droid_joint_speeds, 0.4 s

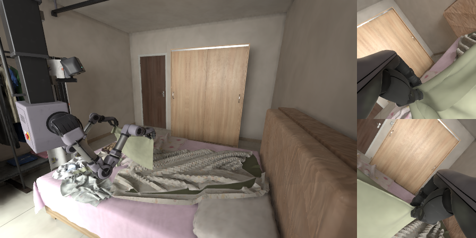R joints 17 7 123 15 -74 -4, 583 -259 918, 47 9 -88, 86 17 48, 0, tips 11 41 124, 21 50 125, 5 52 126, -11 47 122, -28 48 109. L joints 17 9 123 22 -74 -7, 581 246 919, 46 -14 -88, -84 26 -48, 0, tips 12 -39 125, 21 -51 126, 5 -54 128, -11 -47 122, -28 -48 109. Torso joints 322. Base. Camera -203 -1136 1380, 77 58 -25, 60 -80 1

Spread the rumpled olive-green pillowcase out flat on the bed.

[0.00, -0.01, 0.00, 0.00, 0.00, 0.00, 1.00, 0.000, 0.000, 0.000, 0.000, 0.000, 0.000, 0.000, 0.000, 0.000, 0.000, 0.000, 0.000, 0.000, 0.000, 0.000, 0.00, 0.00, 0.00, 0.00, 0.00, 0.00, 0.99, 0.000, 0.000, 0.000, 0.000, 0.000, 0.000, 0.000, 0.000, 0.000, 0.000, 0.000, 0.000, 0.000, 0.000, 0.000, 0.000, 0.240, -0.083, 0.027]
